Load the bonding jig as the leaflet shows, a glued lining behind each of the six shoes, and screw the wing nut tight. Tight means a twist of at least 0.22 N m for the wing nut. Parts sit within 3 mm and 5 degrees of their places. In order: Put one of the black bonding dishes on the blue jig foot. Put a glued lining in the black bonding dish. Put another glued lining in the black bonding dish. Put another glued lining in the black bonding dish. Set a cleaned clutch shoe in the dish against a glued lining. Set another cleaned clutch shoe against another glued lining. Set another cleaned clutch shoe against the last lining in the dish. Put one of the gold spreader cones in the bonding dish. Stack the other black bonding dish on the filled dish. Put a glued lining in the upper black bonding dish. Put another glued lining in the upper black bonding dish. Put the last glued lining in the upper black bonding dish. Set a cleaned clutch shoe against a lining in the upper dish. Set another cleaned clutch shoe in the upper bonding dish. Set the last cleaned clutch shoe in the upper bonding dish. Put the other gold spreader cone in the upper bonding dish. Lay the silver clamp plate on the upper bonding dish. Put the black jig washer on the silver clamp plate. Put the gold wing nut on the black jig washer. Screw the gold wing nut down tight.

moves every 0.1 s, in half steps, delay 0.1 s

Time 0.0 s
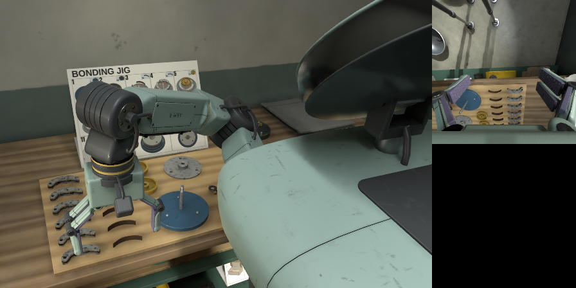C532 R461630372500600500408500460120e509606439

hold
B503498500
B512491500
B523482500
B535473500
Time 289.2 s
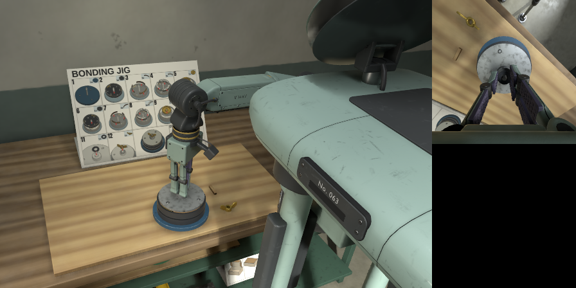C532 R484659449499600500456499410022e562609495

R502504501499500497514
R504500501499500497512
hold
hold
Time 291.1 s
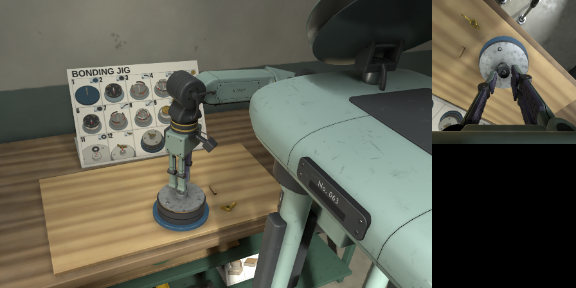C532 R483654449500600499456500410024e561607494

hold
hold
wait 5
R500502500
R500504500
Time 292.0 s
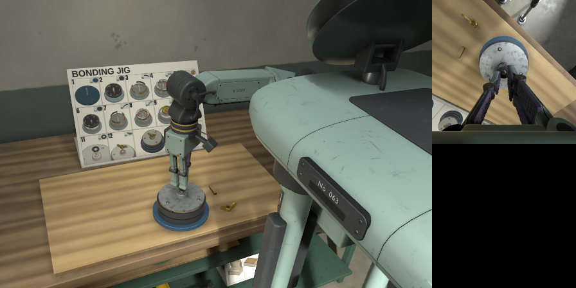C532 R483654449500600499456500410014e561607494

R500506500
R500510500
R500510500
R502510501
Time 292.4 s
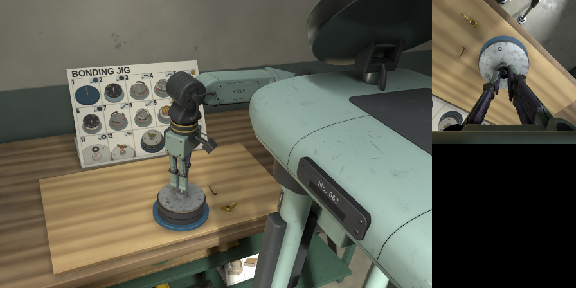C532 R483655450500600500456500410014e561607494

R500514500
R500516500
hold
R502516501
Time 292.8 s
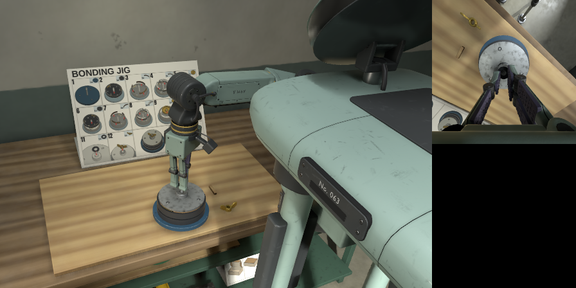C532 R483655450499600500456500410014e561608495

hold
R503516499
hold
hold
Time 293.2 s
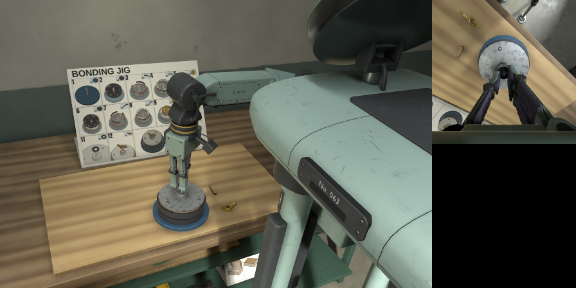C532 R483656450499600500456499410015e561608495

hold
hold
hold
hold
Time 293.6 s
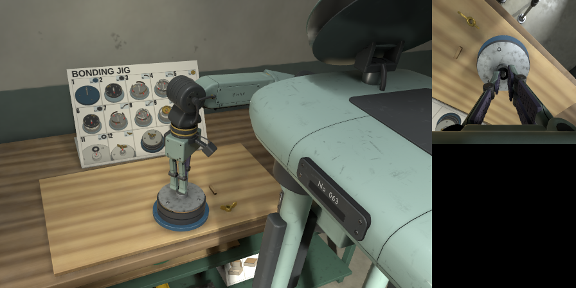C532 R483657449500600499456499410014e561609495

hold
hold
R503498503
R503496503501500498497
R505496504501500498507
